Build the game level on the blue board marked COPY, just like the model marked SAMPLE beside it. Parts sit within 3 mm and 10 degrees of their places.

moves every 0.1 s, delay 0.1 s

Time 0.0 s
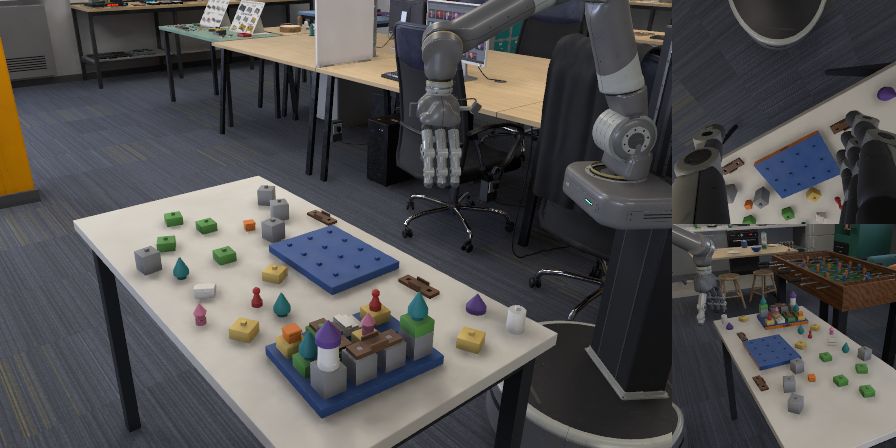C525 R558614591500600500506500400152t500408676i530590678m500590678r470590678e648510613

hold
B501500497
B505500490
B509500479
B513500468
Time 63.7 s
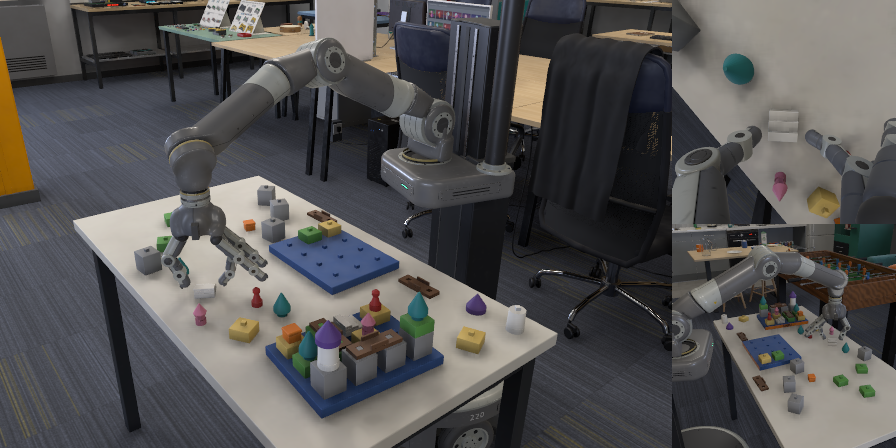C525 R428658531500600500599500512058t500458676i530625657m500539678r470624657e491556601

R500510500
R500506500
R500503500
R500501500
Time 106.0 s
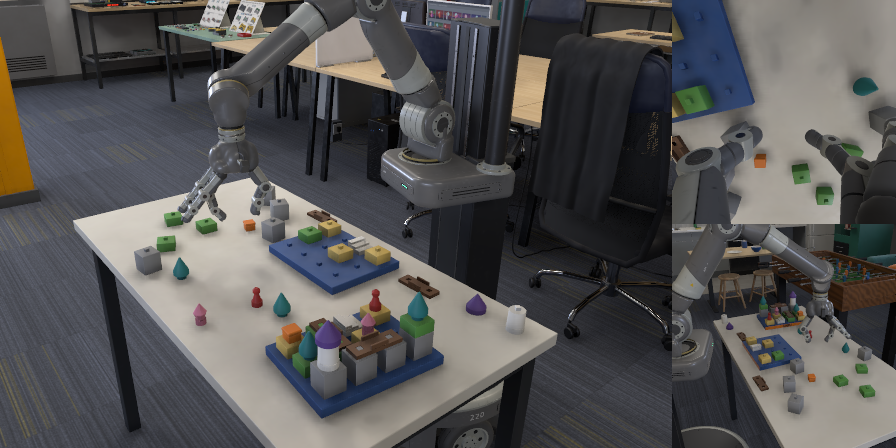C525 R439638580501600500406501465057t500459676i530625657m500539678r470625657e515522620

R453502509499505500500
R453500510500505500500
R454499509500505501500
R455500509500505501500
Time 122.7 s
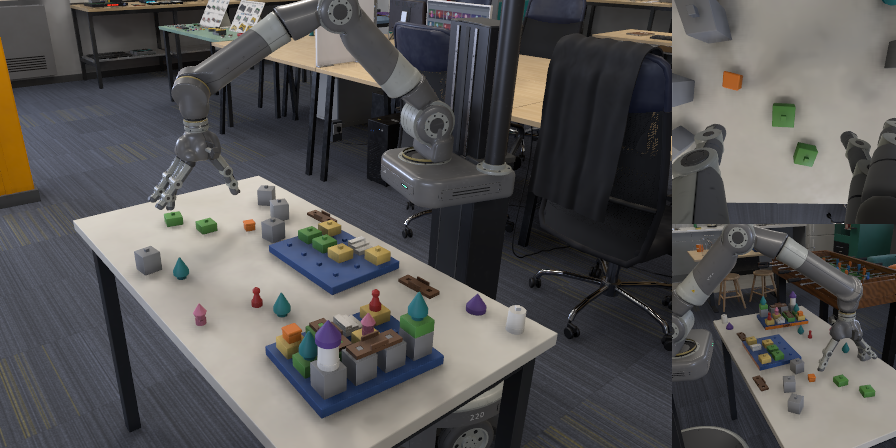C525 R412642615500600500418500442152t500408676i530625657m500590678r470622660e499529632

Rt500511500m500489500
R500502500t500509499m500489499
R500503500t500507499m500489499
R500504500t500507500m500489500
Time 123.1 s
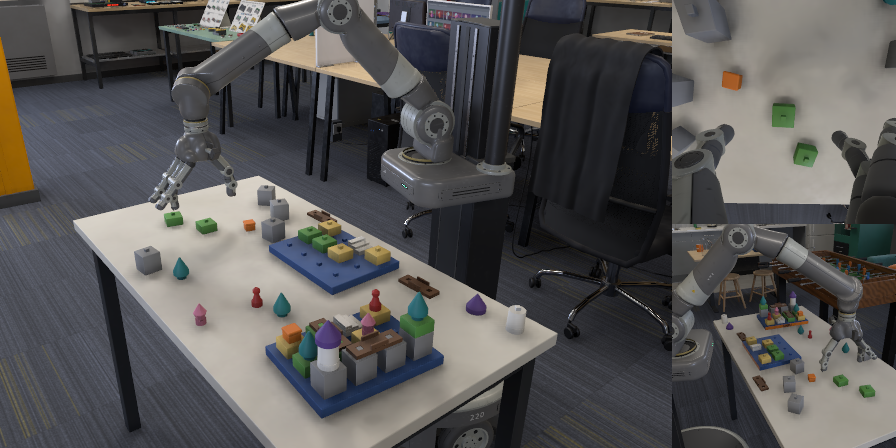C525 R412643615500600500418500442131t500421676i530625657m500575678r470621660e499529632

R500505500t500506500m500488500
R500506500t500507499m500487500
R500506500t500508499m500488500
R501507500t500508499m500488500
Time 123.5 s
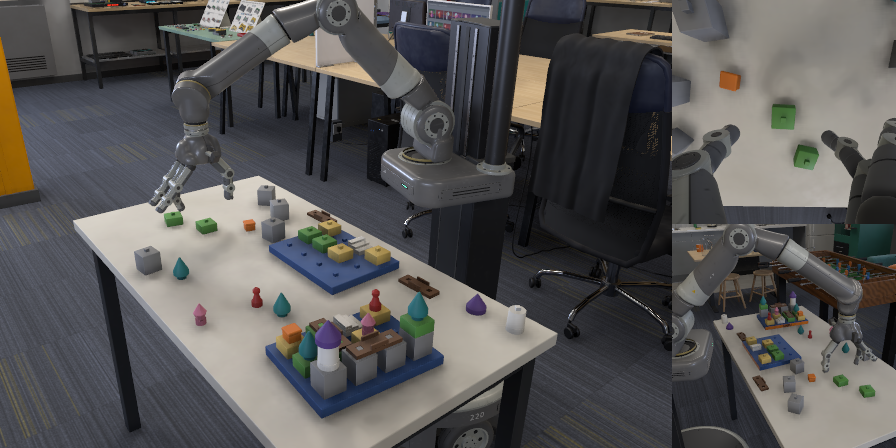C525 R412645615500600500418500442108t500429676i530625657m500560678r470621660e498530632

R501507500t500509500m500488496
R500506500t500509500m500488491
R500505500t500510500m500487484
R501505500t500510500m500488486
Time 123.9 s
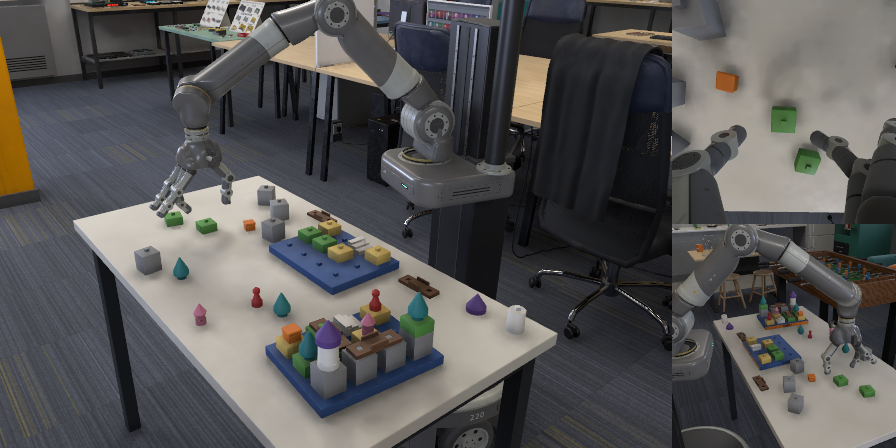C525 R413648615501600500418501442082t500438676i530625657m500544674r470621660e497531632

R500505500t500510500m500489492
R499504500t500511494m500489497
R499503500t500512489m500489499
Rt500512486m500495500
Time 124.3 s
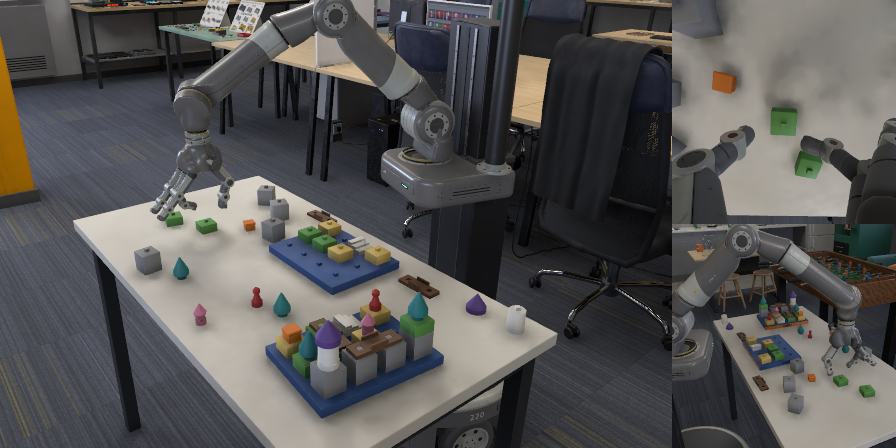C525 R413650615501600500418501442055t500450675i530625657m500529660r470621660e497532632

Rt500513487m500496500
Rt500510492
Rt500508496
Rt500505499
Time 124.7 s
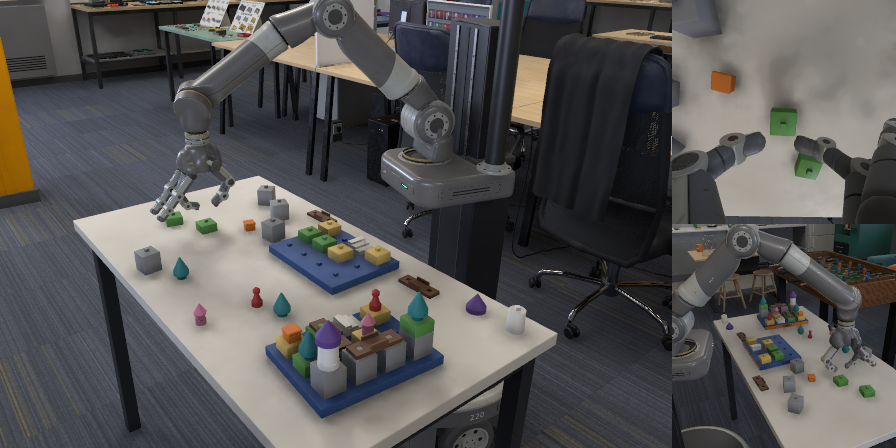C525 R412650615500600500418500442032t500467658i530625657m500522660r470621660e496532632

Rt500505501
Rt500502501m500499500
R501502500t500504499i500498501m500496498r500502498
R501503500t500501500i500500499m500499500r500504497
